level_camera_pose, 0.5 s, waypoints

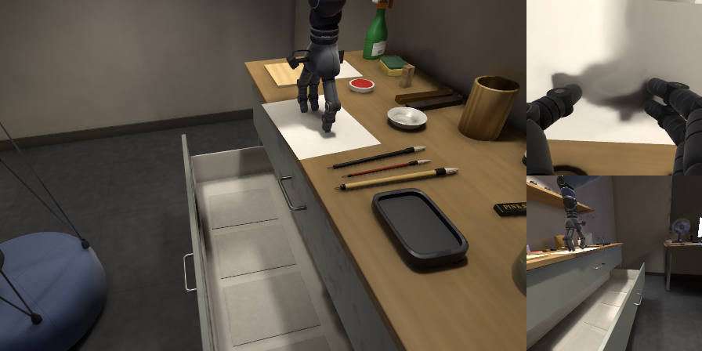R 128 405 771, 1 100 1, -29 -1 96, 81, tips 0 -52 177, 15 51 178, -15 51 178. Camera 890, -1 61 79, 100 2 0
R532601443501600501471499596081t500500500i500500500m500500500

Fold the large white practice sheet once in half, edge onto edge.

R531603443500600501471499596047t500517500i500481500m500480500
